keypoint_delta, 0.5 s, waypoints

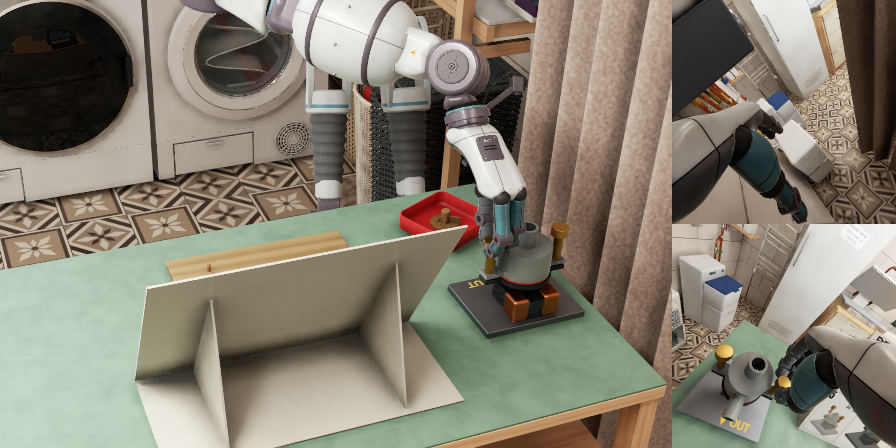R 254 896 1391, 1 100 0, 32 0 -95, 16, tips 21 40 153, 34 76 155, 9 77 154. L 944 836 1780, 0 100 0, -12 0 99, 119, tips 21 13 152, 30 -130 154, 6 -130 154. Camera 1035, 1 53 85, 100 -2 0

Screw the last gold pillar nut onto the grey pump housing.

R503501500522500482474500515t504529489i497485495m500487494 L501500500
